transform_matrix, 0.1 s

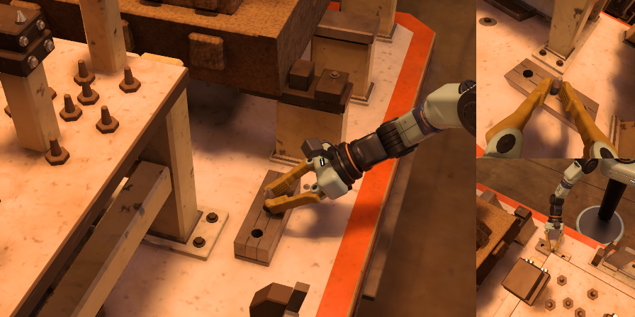R 546 -104 65, 78 33 -53, 39 -92 0, 15. Camera 289 702 934, 27 -68 -68, -94 -35 -3
matrix: 0.492 0.389 0.779 0.546 0.208 -0.921 0.329 -0.104 0.846 0.000 -0.534 0.065; gripper: 0.015

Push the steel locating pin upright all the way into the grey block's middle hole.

matrix: 0.493 0.388 0.779 0.546 0.207 -0.922 0.328 -0.104 0.845 -0.001 -0.535 0.063; gripper: 0.000
